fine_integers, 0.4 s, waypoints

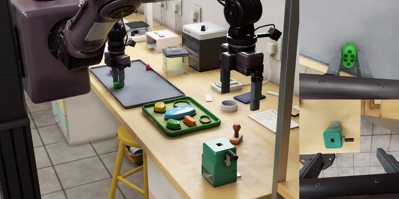R 380 -482 264, 0 0 -100, 0 -100 0, 110. L 376 340 28, -1 0 -100, 30 -95 0, 28. Base. Camera -243 -1351 713, 37 84 -39, 91 -42 -4
38003,-48203,26395,-31404,4,31,11000,37614,33981,2847,31037,4743,-90,2764,0,0,0

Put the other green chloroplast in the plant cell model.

38012,-48186,26397,-31407,5,16,11000,37696,33625,5805,31021,4812,-90,1770,3,-10,-1
